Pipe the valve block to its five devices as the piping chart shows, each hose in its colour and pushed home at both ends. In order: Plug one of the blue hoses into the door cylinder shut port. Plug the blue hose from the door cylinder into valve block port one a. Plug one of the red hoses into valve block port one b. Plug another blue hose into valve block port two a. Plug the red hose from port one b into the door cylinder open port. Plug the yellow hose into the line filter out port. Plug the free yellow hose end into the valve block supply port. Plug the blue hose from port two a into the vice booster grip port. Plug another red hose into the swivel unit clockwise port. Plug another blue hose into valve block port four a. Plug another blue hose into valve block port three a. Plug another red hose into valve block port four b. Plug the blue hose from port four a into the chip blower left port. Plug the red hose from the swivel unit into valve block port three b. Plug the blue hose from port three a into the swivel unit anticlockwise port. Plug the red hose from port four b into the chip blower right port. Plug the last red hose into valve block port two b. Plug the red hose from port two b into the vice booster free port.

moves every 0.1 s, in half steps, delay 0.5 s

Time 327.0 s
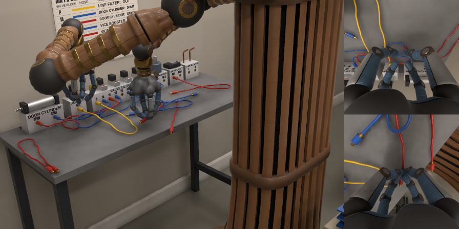C524 R468679661500600500538500408001t500493678i511505679m500514674r488499674e533573734 L402655658497600503496503400033t500526679i526500679m500473679r473500679e408597552

R512498510498508499500t500510495i483496490m500493496r507502497
R521496519498518501500t500510494i482496489m500491495r508502496
R533494531495528503500t500511493i480495488m500490494r509501495
R543494538495534503500t500512493i479495487m500489494r510501494e562506537
R546494541494538505500e568504537
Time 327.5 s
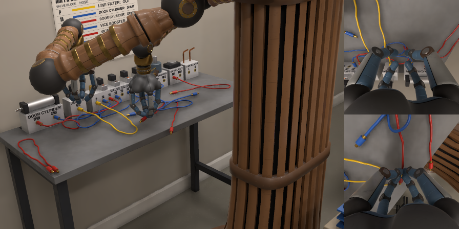C524 R468677661500600500538500408003t500492678i511504679m500515675r486498674e533571735 L402655658497600503496503400033t500526679i526500679m500473679r473500679e408597552

R548494542494540505500t500513492i477495485m500486492r512502493
R547494545497540503500t500514491i476495484m500485491r513502492
R546496547497540503500t500515490i475495483r514502491
R546496549497540503500t500516490i474495483m500483490r515502491
R545496551497540503500t500516489i473495481m500482489r516502490e579504524
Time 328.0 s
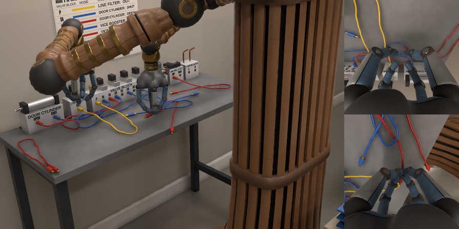C524 R476676668498600497516497401002t500493678i511505679m500515675r486498675e543573741 L402655658497600503496503400033t500526679i526500679m500473679r473500679e408597552

R543494551497540503500t500517489i472495480m500481488r517502489
R541494550499542504500t500518488i470495479m500480487r518502488
R539496551499542504500r519502488
R536498553499540502500t500519487i468495478m500478486r520502487
R532498553499542502500i467495477m500477485r521502487
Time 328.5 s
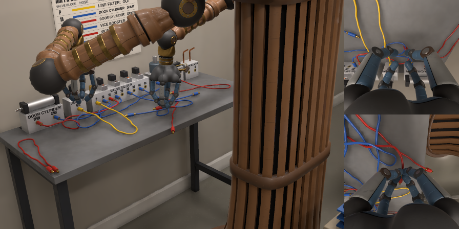C524 R488675681492600495477493403002t500493678i511505679m500515675r487498674e566575751 L402655658497600503496503400033t500526679i526500679m500473679r473500679e408597552

R524498553501542502500t500520486i466495475m500477484r522502485
R514498552501542504500t500521485i465495474m500476483r523502484
R503498553501542504500t500522485i465496473m500475482r524502484e532510497
R492500554501542504500t500522484i464496472m500474481r525502483
R483500556503542505500t500523484i463495471m500473481r526502482
